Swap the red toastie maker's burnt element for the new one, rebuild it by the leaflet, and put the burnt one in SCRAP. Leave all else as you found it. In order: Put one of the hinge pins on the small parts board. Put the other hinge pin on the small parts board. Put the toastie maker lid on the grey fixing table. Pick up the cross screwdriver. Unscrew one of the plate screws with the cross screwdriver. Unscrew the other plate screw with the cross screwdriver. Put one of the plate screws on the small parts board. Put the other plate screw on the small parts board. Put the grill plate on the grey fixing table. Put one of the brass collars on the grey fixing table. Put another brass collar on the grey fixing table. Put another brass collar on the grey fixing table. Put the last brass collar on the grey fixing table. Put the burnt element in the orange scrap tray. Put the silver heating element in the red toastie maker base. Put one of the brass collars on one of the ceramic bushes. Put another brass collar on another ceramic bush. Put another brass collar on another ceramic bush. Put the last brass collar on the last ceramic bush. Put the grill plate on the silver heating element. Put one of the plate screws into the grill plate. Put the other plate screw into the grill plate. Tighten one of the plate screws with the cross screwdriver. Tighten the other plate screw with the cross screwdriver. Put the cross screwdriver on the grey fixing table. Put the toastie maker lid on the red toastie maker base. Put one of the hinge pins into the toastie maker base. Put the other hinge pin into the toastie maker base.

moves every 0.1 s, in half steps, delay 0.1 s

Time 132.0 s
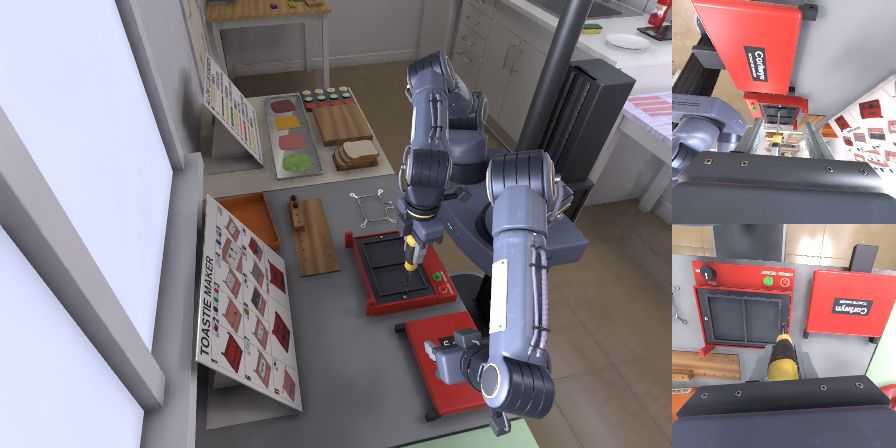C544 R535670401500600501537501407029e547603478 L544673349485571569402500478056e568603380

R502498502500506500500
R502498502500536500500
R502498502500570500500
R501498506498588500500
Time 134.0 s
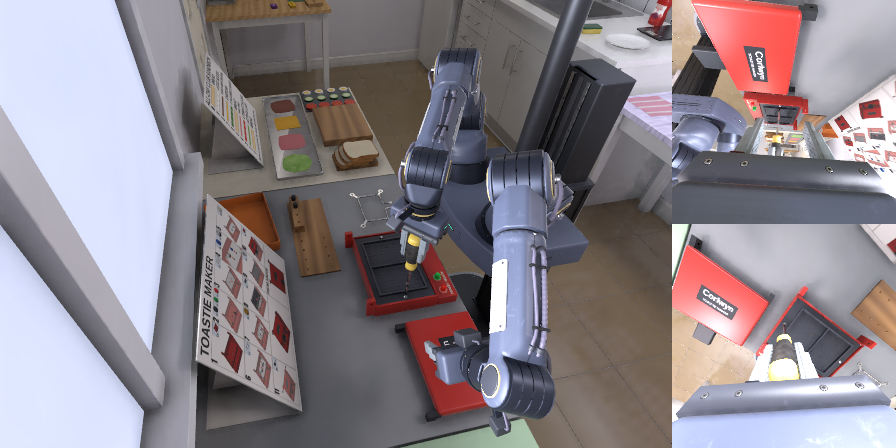C544 R536670400500600499422501562029e561598474 L544673349485571569402500478056e568603380

hold
hold
hold
hold
hold
R501498504
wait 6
R502500502
R502502502
R502504502
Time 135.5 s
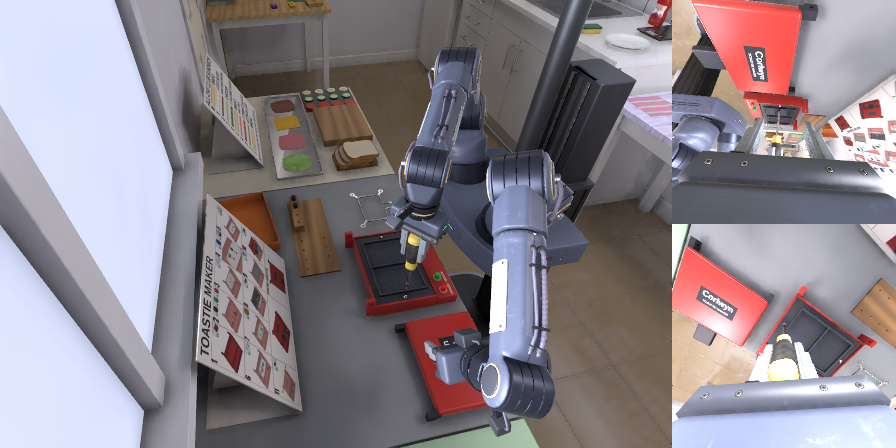C544 R536671401500600499421501562029e561598475 L544673349485571569402500478056e568603380

R502504502
R501504504
R501504504
R502504502
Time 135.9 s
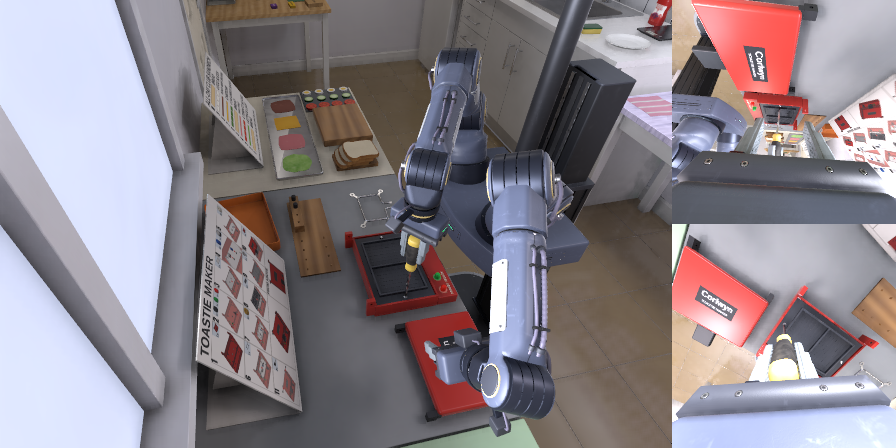C544 R536672401500600499421501562029e561598475 L544673349485571569402500478056e568603380

hold
hold
hold
hold
hold
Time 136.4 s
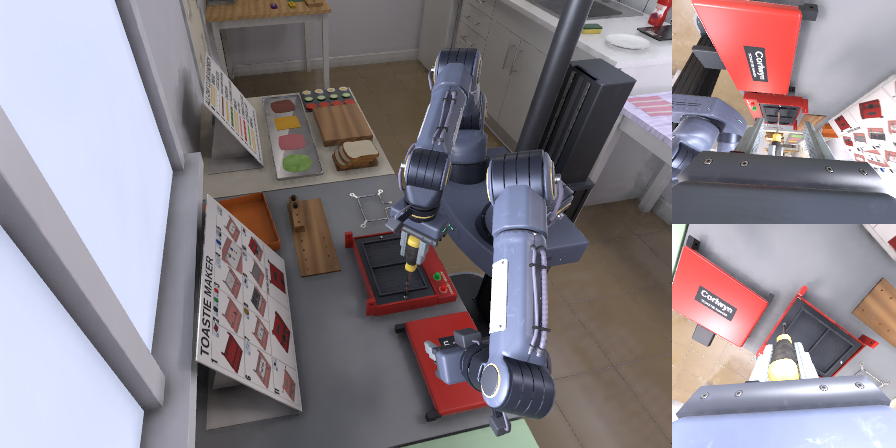C544 R535672401500600499421501562029e561598474 L544673349485571569402500478056e568603380

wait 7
R502502502
hold
hold
R503498505
hold
hold
R504498503
R504496503
hold
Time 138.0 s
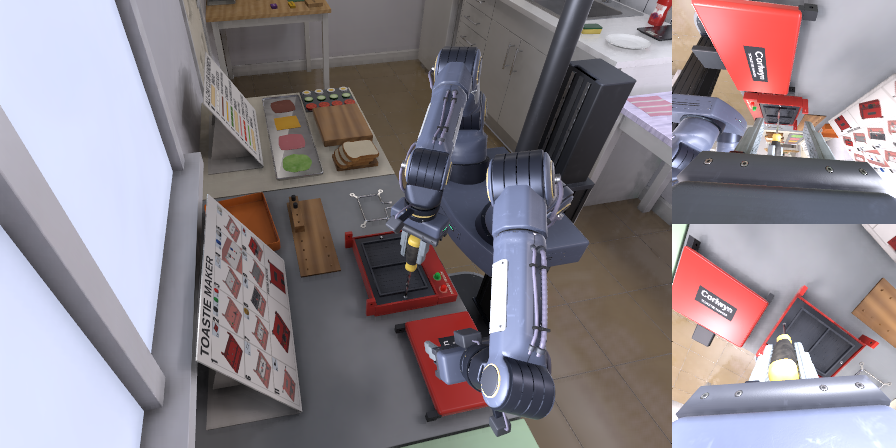C544 R536672401499600499421500562029e561597475 L544673349485571569402500478056e568603380

hold
hold
R502500502
R502502502
R502504502
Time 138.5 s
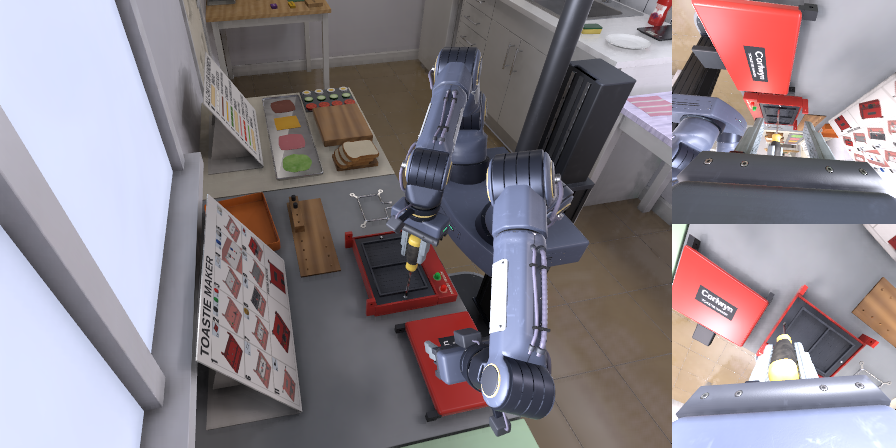C544 R536671401500600499421500562029e561598475 L544673349485571569402500478056e568603380

R504504503
R502504502500506498500
R502504502500512498500
R501504506498518498500
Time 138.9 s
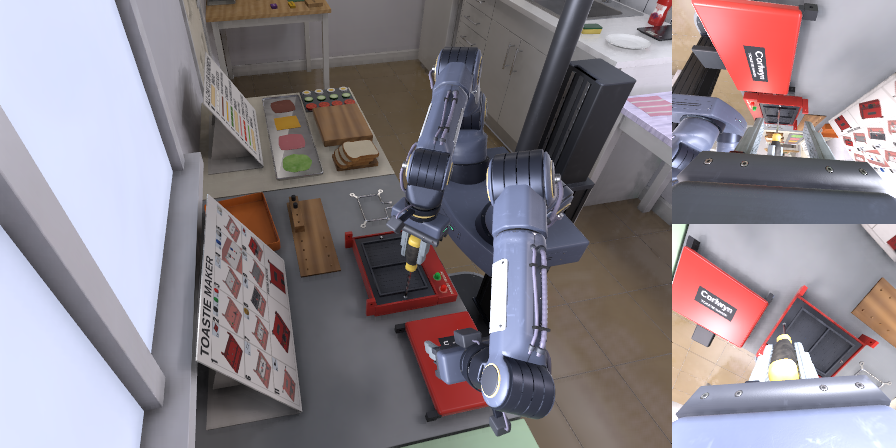C544 R536672401499600499423500564029e561598474 L544673349485571569402500478056e568603380

R503504506498520500500
R504504503500520500500
R502504500502520498500
R502504502500520498500
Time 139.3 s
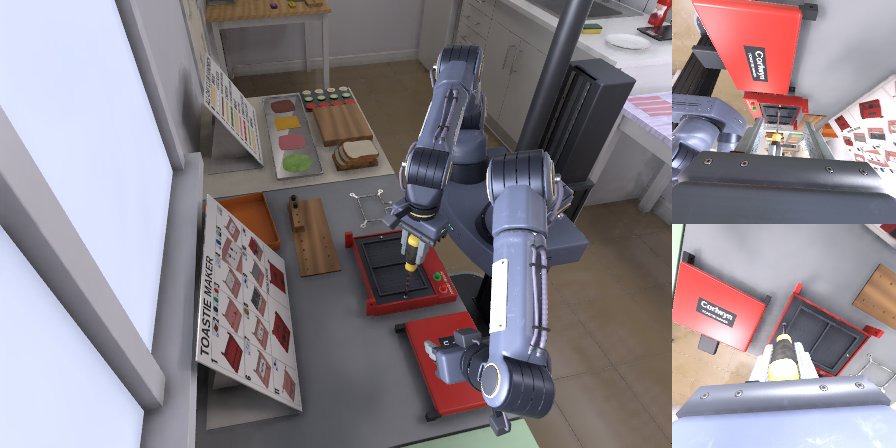C544 R536672401499600499432500574029e562598474 L544673349485571569402500478056e568603380

R504504503500520500500
R504504503500520500500
R504504503500520500500
R501504506498520498500
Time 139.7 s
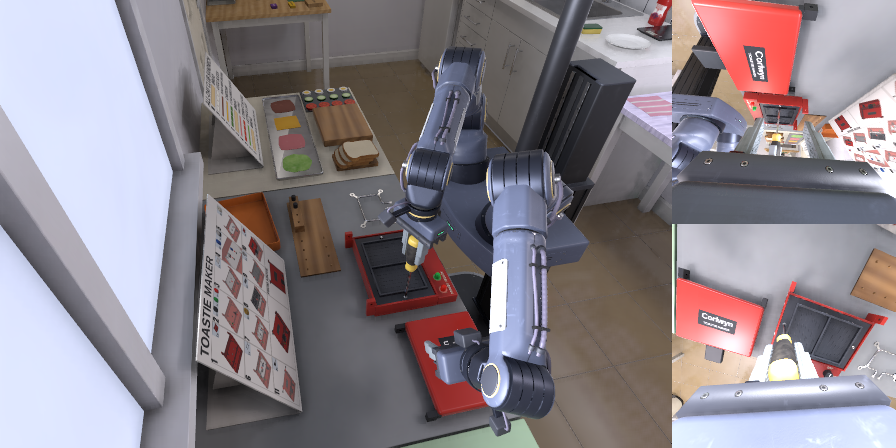C544 R536672401499600499443500582029e563597474 L544673349485571569402500478056e568603380

R500504502500520498500
R501502504500516498500
hold
R503502505
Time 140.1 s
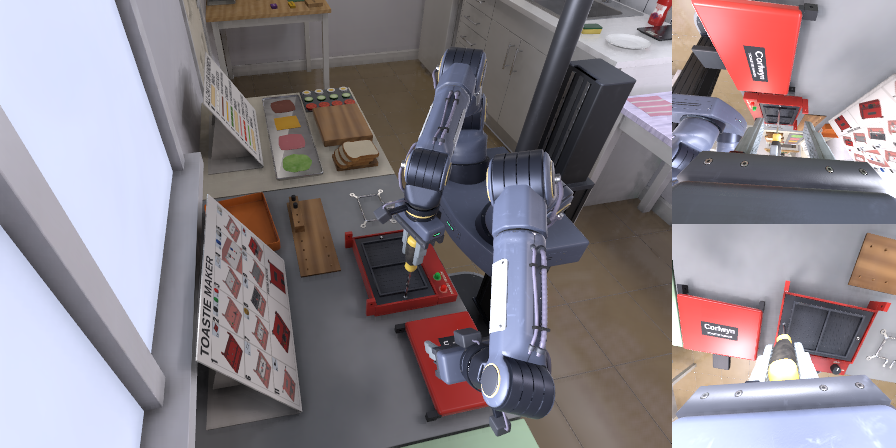C544 R535672401499600498454501589029e563597474 L544673349485571569402500478056e568603380

R502500502
hold
R504498503500500500500
R506496503
